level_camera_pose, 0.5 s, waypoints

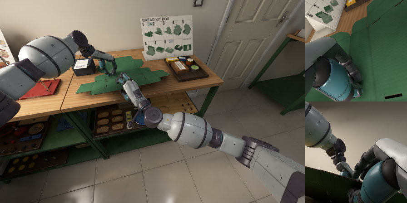R -172 397 485, -66 33 68, -10 -93 35, 27, tips 23 39 150, 29 83 152, 6 92 153. L -285 445 685, 0 100 -1, -80 0 -61, 5, tips 21 -45 153, 30 -71 154, 6 -70 154. Base. Camera 1318, 0 73 69, 100 0 0
R457599371434533568490407535027t500500500i500500500m500500500 L429611421500600499420500439005t500500500i500500500m500500500 B500500500

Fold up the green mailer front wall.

R457599372434533568489407535000t501517496i500486498m500486499 L429613421500600500420500440007t500501500i500501501
